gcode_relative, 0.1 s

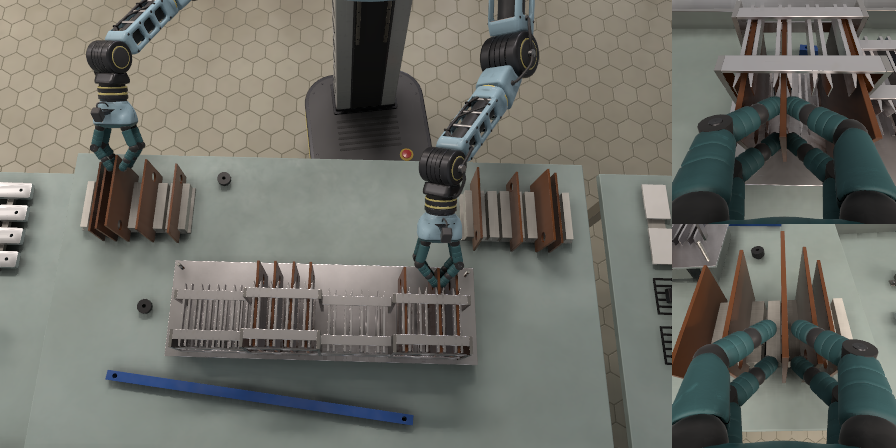R 405 -625 109, 81 -11 -58, -15 -99 -3, 11, tips 19 -14 131, 19 14 131, -19 14 131, -19 -14 131. L 739 7 149, 82 -9 -57, -12 -99 -2, 0, tips 19 7 130, 19 -8 130, -19 -7 130, -19 7 130. Base. Camera 961 -208 1243, -31 3 -95, 11 99 -1

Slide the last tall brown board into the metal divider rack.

G4 P0
